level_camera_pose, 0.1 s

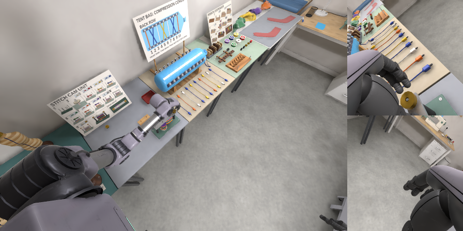R 509 587 -157, 0 100 0, 71 0 71, 96, tips 15 -12 123, 26 105 124, 5 106 125, -16 106 122, -40 102 103. L 2 787 454, 0 100 -1, -74 -1 -67, 41, tips 15 -18 124, 23 -75 125, 5 -74 125, -11 -40 66, -27 -38 59. Base. Head 45 62. Camera 916, 0 88 47, 100 0 0
R627647211500600500571500571096t500500500i500500500m500500500r500500500l500500500 L501697363500600499426499433041t500500500i500500500m500500500r500500500l500500500 B500500500 E500500

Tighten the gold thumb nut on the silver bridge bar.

L501697364500600500455500411042i500499501r500500499 E501499
